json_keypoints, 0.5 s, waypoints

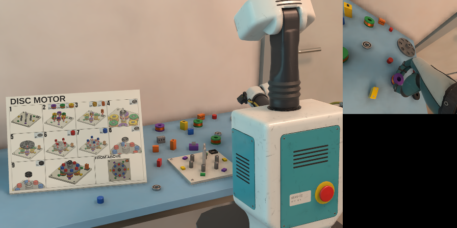R 744 -396 23, 0 -1 -100, 95 -33 1, 29, tips 15 25 124, 23 70 125, 6 70 125, -10 40 59, -21 40 53. Base. Camera -816 597 781, 87 -36 -35, -38 -92 -1
{"arm": {"points": [743.7, -394.9, 143.0, 720.8, -387.7, 22.8, 767.4, -403.8, 23.1], "thumb": [15.4, 25.4, 124.0], "index": [23.4, 69.6, 124.9], "middle": [6.1, 69.9, 124.7], "ring": [-9.7, 39.9, 58.8], "little": [-21.2, 39.8, 52.9]}, "base": [0.0, 0.0, 0.000]}

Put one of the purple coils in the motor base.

{"arm": {"points": [742.2, -393.9, 143.9, 726.5, -389.2, 23.8, 758.8, -400.4, 24.0], "thumb": [16.4, 40.4, 119.9], "index": [22.4, 62.3, 123.0], "middle": [6.0, 63.3, 122.7], "ring": [-10.2, 41.9, 56.4], "little": [-21.2, 40.8, 51.4]}}
